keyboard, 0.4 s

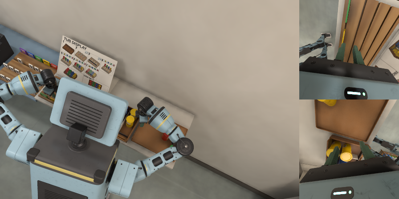R 141 1339 597, 0 100 -1, 8 -1 -100, 63. L -427 1396 773, 0 100 1, 43 -1 90, 24. Base. Camera 2335, 13 86 49, 99 -14 0

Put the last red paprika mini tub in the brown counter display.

R> d36 r1 s12 e40 j1
